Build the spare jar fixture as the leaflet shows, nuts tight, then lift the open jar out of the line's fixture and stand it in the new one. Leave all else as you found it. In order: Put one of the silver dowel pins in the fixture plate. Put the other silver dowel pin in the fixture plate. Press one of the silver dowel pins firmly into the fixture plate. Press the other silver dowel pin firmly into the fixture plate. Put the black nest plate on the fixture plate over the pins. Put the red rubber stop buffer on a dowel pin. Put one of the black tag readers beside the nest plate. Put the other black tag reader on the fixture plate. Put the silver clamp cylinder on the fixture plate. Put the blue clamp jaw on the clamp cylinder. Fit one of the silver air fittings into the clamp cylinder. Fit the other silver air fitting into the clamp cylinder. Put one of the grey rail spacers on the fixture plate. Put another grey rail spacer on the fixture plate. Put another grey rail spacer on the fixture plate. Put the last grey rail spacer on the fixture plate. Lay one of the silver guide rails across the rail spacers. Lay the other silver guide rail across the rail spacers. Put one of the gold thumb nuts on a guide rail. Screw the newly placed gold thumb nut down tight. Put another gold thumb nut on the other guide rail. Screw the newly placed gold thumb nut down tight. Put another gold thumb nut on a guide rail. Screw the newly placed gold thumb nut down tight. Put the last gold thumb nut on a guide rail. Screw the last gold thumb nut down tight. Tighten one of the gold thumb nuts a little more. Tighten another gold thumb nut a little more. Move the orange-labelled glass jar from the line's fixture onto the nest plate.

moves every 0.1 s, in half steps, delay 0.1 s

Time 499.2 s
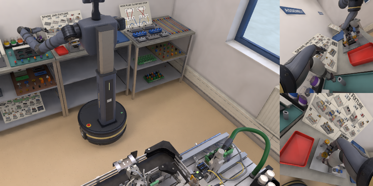C541 R348789761500600500459500591011t515529624i515565625m507545563r490543556l478542551e422732788 L287775760533586538444550434096t515512623i521394624m504394625r487393622l472396602e310760675

R500498500
hold
hold
hold
hold
hold
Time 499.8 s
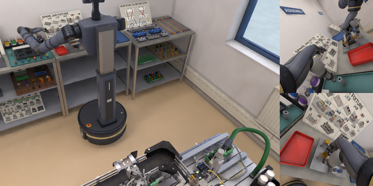C541 R348788761500600500459500591011t515529624i515565625m507545563r490543556l478542551e422732788 L287775760533586538444550434096t515512623i521394624m504394625r487393622l472396602e310760675

Rt501504499i501496499m500500501r500500501l500500501
Rt500496500i500504500m500500502r500499502
Rt498495500i501505500m500500503l500499502
Rt493497500i507503500m500500503r500499502l501499502
Rt487502500i512498500r500500502l501499502
R503500500t485507500i514493500m500500502r500500502
Rt490509500i510492500r500500502l500500501
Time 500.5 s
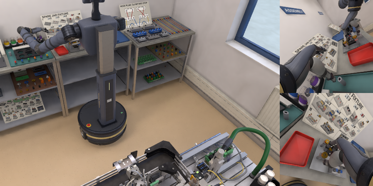C541 R348788761500600500459500591013t503527625i527566626m507545566r490542559l478541554e422732789 L287775760533586538444550434096t515512623i521394624m504394625r487393622l472396602e310760675

Rt498509500i503492499m500500502l500500501
R500500500t505510499i496490498
Rt509510499i494490497r500500501
Rt509506500i495493498l501500501
Ri495494498
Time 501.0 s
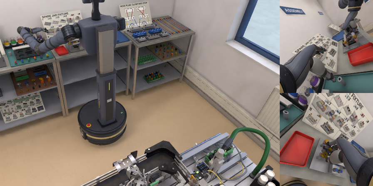C541 R348788761500600500459500591001t501536624i528559625m507545568r490542561l478541555e422732789 L287775760533586538444550434096t515512623i521394624m504394625r487393622l472396602e310760675

Rt509504499i495494498
Rt509505499i494494498
Rt510505498i494493497m500500501
Rt510506498i493493497
Rt511507497i494492497
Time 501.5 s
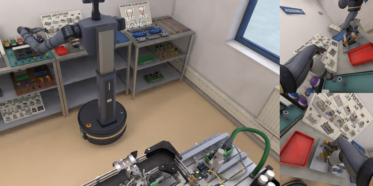C541 R348788761500600500459500591007t507532625i522563626m507545569r490542561l479541555e422732789 L287775760533586538444550434096t515512623i521394624m504394625r487393622l472396602e310760675

Ri495491497
Rt508509497i497491497
Rt502498500i497501500
Rt501495500i499504500
Rt500495500i500505500r500500501
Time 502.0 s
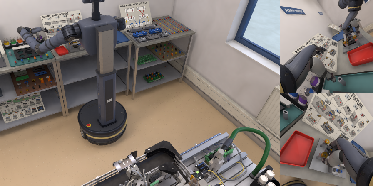C541 R348788761500600500459500591013t514528624i515566626m507545569r490542561l479541555e422732789 L287775760533586538444550434096t515512623i521394624m504394625r487393622l472396602e310760675

Rt496497500i505503500
Rt490501500i510499500
Rt485505500i513494500
Rt487508500i512492500
Rt494509499i505492499
